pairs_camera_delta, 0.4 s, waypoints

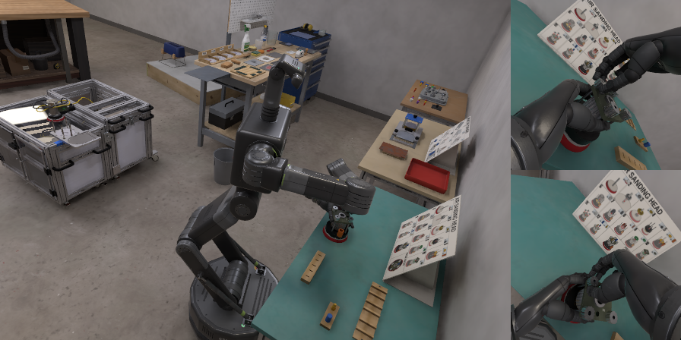R 408 173 1442, -15 81 57, 96 26 -12, 18, tips 15 29 125, 24 62 126, 6 62 125, -10 40 66, -22 39 60. L 367 223 1448, -6 63 -78, -99 -15 -4, 58, tips 19 -15 128, 26 -90 128, 3 -87 131, -13 -118 118, -31 -109 99. Base. Camera 1840, 14 -81 -56

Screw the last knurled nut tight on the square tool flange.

R: position x=+0 y=+1 z=+0 rotation rx=-0.1 ry=+0.4 rz=+0.3 grip=-17 thumb thumb_x=+1 thumb_y=+15 thumb_z=-4 index index_x=-1 index_y=-8 index_z=-2 middle middle_x=+0 middle_y=-7 middle_z=-2 ring ring_x=+0 ring_y=+0 ring_z=-2 little little_x=+1 little_y=+0 little_z=-2 | L: position x=+0 y=+0 z=+0 rotation rx=+0.2 ry=+0.1 rz=-0.4 grip=-15 thumb thumb_x=+0 thumb_y=-34 thumb_z=-5 index index_x=+0 index_y=+14 index_z=+1 middle middle_x=+1 middle_y=+16 middle_z=-2 ring ring_x=+0 ring_y=+0 ring_z=+0 little little_x=+0 little_y=-1 little_z=-1 | base forward=+0 left=+0 turn_left=+0.0
